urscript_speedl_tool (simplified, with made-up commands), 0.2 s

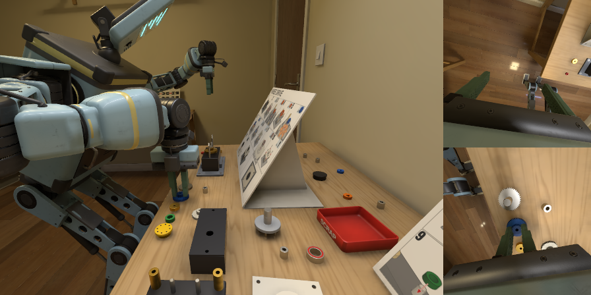R -123 273 488, 0 100 0, 100 0 -5, 18. L -63 49 1125, 0 100 0, -5 0 -100, 110. Base. Camera 297, -1 30 95, 100 5 0

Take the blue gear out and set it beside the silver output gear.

right: speedl(in_tool([-0.001, 0.000, 0.018, 0.00, 0.00, 0.00]), a=5)
right: rq_move(226)
left: speedl(in_tool([0.000, 0.000, 0.000, 0.00, 0.00, 0.00]), a=5)
left: rq_move(0)
set_base([0.000, 0.000, 0.00])
